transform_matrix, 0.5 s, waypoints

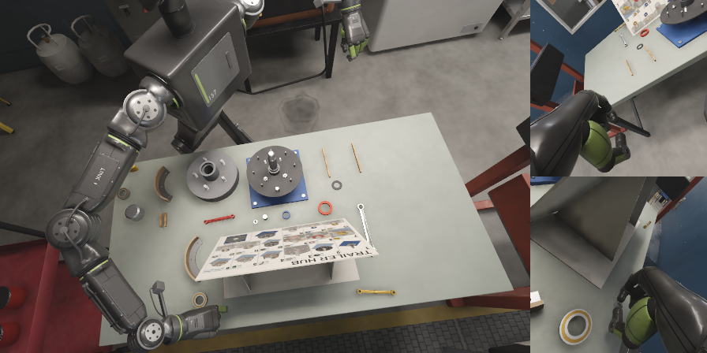R 404 -546 885, -1 1 -100, 71 70 0, 2, tips 17 34 106, 18 58 108, 7 44 63, -10 42 56, -21 41 52. L 318 401 1015, 1 1 -100, -76 65 0, 8, tips 18 -30 106, 18 -63 108, 7 -43 74, -10 -40 66, -22 -39 60. Base. Camera 585 -362 1761, -31 27 -91, 82 56 -11
right matrix: -0.703 0.711 -0.015 0.404 0.710 0.704 0.012 -0.546 0.019 -0.002 -1.000 0.885; gripper: 0.002; thumb: 0.017 0.034 0.106; index: 0.018 0.058 0.108; middle: 0.007 0.044 0.063; ring: -0.010 0.042 0.056; little: -0.021 0.041 0.052
left matrix: -0.648 -0.762 0.005 0.318 -0.762 0.648 0.008 0.401 -0.010 0.001 -1.000 1.015; gripper: 0.008; thumb: 0.018 -0.030 0.106; index: 0.018 -0.063 0.108; middle: 0.007 -0.043 0.074; ring: -0.010 -0.040 0.066; little: -0.022 -0.039 0.060
base: 0.000 0.000 0.000

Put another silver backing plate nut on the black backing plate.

right matrix: -0.703 0.711 -0.014 0.404 0.711 0.703 0.011 -0.546 0.018 -0.002 -1.000 0.924; gripper: 0.000; thumb: 0.018 0.040 0.104; index: 0.020 0.052 0.105; middle: 0.007 0.045 0.062; little: -0.021 0.041 0.051
left matrix: -0.648 -0.762 0.005 0.318 -0.762 0.648 0.007 0.401 -0.009 0.000 -1.000 1.015; gripper: 0.007; thumb: 0.018 -0.031 0.106; index: 0.018 -0.063 0.107; little: -0.021 -0.039 0.059
